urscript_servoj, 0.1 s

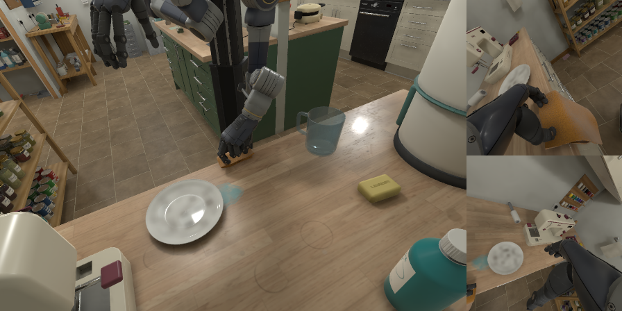R joints -65 82 41 78 -66 -98 0, 517 62 366, 0 0 -100, 100 0 0, 96, tips 15 -12 123, 21 106 124, 4 106 125, -13 107 122, -28 104 102. L joints -44 5 65 107 28 -91 -58, 411 205 21, 0 0 -100, -75 67 0, 50, tips 16 -14 124, 24 -79 126, 7 -79 125, -10 -41 66, -22 -39 59. Torso joints 700. Camera 917 421 487, -70 -31 -65, -33 94 -10
servoj([-1.1268, 1.4392, 0.7088, 1.3551, -1.1560, -1.7104, 0.0058]) # right
rq_move(0) # right
set_thumb([0.015, -0.012, 0.123]) # right
set_index([0.021, 0.106, 0.124]) # right
set_middle([0.004, 0.106, 0.125]) # right
set_ring([-0.013, 0.107, 0.122]) # right
set_little([-0.028, 0.104, 0.102]) # right
servoj([-0.7693, 0.0810, 1.1271, 1.8759, 0.4931, -1.5843, -1.0075]) # left
rq_move(121) # left
set_thumb([0.016, -0.014, 0.124]) # left
set_index([0.024, -0.079, 0.126]) # left
set_middle([0.007, -0.079, 0.125]) # left
set_ring([-0.010, -0.041, 0.066]) # left
set_little([-0.022, -0.039, 0.059]) # left
set_torso([0.700])

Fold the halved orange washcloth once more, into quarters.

servoj([-1.1243, 1.4403, 0.7099, 1.3498, -1.1550, -1.7086, 0.0075]) # right
servoj([-0.6967, 0.1746, 1.1309, 1.8233, 0.4230, -1.6228, -1.0874]) # left
rq_move(119) # left
set_thumb([0.017, -0.013, 0.124]) # left
set_index([0.023, -0.079, 0.126]) # left
set_middle([0.007, -0.080, 0.125]) # left
set_little([-0.021, -0.039, 0.059]) # left
